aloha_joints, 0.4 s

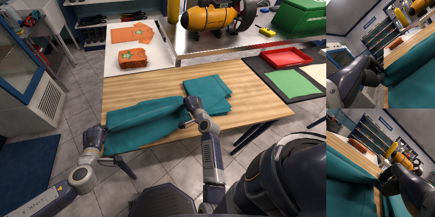R joints 56 -10 -38 101 34 -27 -43, 522 -248 855, 59 0 -81, 81 0 59, 2, tips 17 42 122, 19 59 126, 3 58 125, -13 51 122, -27 54 110. L joints 89 54 -142 119 -49 -52 98, 427 179 882, 59 -2 -81, -81 3 -59, 0, tips 18 -47 121, 24 -59 126, 4 -54 124, -13 -50 122, -27 -52 109. Torso joints 590. Base. Camera 91 -28 1444, 59 -12 -80, -22 -98 -1
[1.558, 0.937, -2.486, 2.073, -0.859, -0.914, 1.702, 0.00, 0.018, -0.047, 0.121, 0.024, -0.059, 0.126, 0.004, -0.054, 0.124, -0.013, -0.050, 0.122, -0.027, -0.052, 0.109, 0.970, -0.168, -0.672, 1.760, 0.595, -0.474, -0.743, 0.02, 0.017, 0.042, 0.122, 0.019, 0.059, 0.126, 0.003, 0.058, 0.125, -0.013, 0.051, 0.122, -0.027, 0.054, 0.110, 0.590, 0.000, 0.000, 0.000]

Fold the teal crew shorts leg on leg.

[1.558, 0.935, -2.538, 2.040, -0.946, -0.931, 1.783, 0.00, 0.019, -0.067, 0.111, 0.020, -0.041, 0.118, 0.004, -0.047, 0.121, -0.013, -0.051, 0.122, -0.027, -0.053, 0.109, 0.941, -0.190, -0.623, 1.739, 0.719, -0.435, -0.881, 0.00, 0.019, 0.066, 0.111, 0.020, 0.041, 0.119, 0.004, 0.050, 0.121, -0.013, 0.051, 0.122, -0.027, 0.054, 0.110, 0.590, 0.000, 0.000, 0.000]
